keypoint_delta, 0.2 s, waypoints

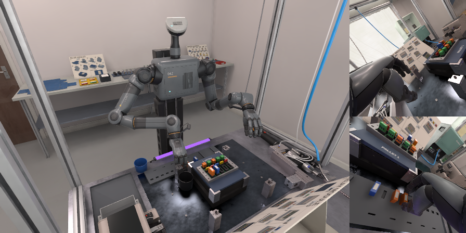R 19 651 705, 0 100 0, 24 0 -97, 11, tips 16 27 123, 25 66 125, 6 44 71, -13 40 64. L 379 528 782, -3 88 -47, 1 47 88, 55, tips 17 -11 124, 27 -82 125, 6 -83 125, -16 -84 121. Base. Camera 692, -1 47 88, 100 3 0

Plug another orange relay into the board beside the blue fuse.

R500499500503500489497500510t504520494i498481493m500500497r500500498 L500500500500502504500498496t500500500i500499500m500500500r500500500 B500500500
